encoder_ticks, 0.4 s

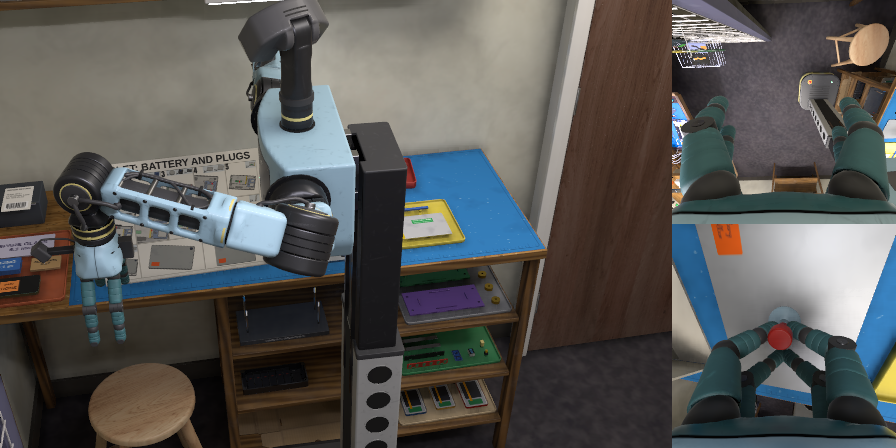R joints 13 91 -132 118 -63 -47 -41, -35 -395 881, 20 0 -98, -98 -4 -20, 5, tips 18 -12 130, 19 9 129, -19 4 131, -19 -6 131. L joints -1 121 21 96 124 -103 106, 388 411 1377, 0 0 -100, 0 -100 0, 112, tips 19 66 131, 19 -66 131, -19 -66 131, -19 66 131. Torso joints 876. Base. Camera 205 1411 2227, -13 -80 -59, -99 16 1
2193,3085,550,3392,1335,1512,1582,5,18,-12,130,19,9,129,-19,4,131,-19,-6,131,2037,3422,2282,3138,3454,871,3252,112,19,66,131,19,-66,131,-19,-66,131,-19,66,131,876,0,0,2048

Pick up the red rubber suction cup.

2191,3095,551,3397,1323,1516,1587,0,18,12,117,19,-24,107,-19,-32,102,-19,30,103,2037,3422,2282,3137,3455,871,3252,112,19,66,131,19,-66,131,-19,-66,131,-19,66,131,876,0,0,2048
